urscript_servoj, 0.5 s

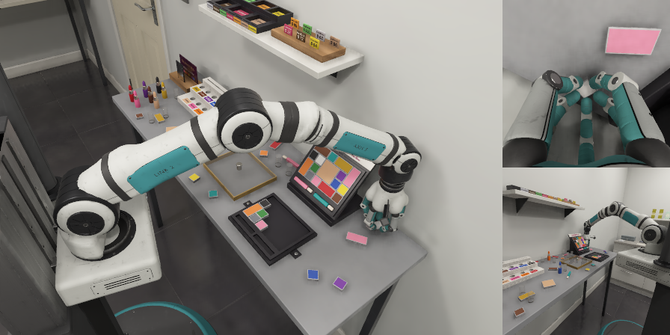R joints 7 58 59 1 60 -94, 765 -86 20, 5 1 -100, 6 100 1, 23, tips 0 -21 146, 20 -6 146, 11 16 146, -10 15 146, -17 -6 146. Torso joints 662. Base. Camera 198 -593 826, 25 70 -67, 94 -34 0
servoj([0.1293, 1.0133, 1.0319, 0.0212, 1.0511, -1.6475])
rq_move(217)
set_thumb([0.000, -0.021, 0.146])
set_index([0.020, -0.006, 0.146])
set_middle([0.011, 0.016, 0.146])
set_ring([-0.010, 0.015, 0.146])
set_little([-0.017, -0.006, 0.146])
set_torso([0.662])
set_base([0.000, 0.000, 0.0000])

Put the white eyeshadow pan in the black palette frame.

servoj([0.1302, 1.0015, 1.0399, 0.0211, 1.0559, -1.6482])
rq_move(251)
set_thumb([0.000, -0.016, 0.144])
set_index([0.010, -0.004, 0.143])
set_middle([0.007, 0.009, 0.142])
set_ring([-0.007, 0.009, 0.143])
set_little([-0.008, -0.003, 0.143])
set_base([0.000, 0.000, -0.0001])
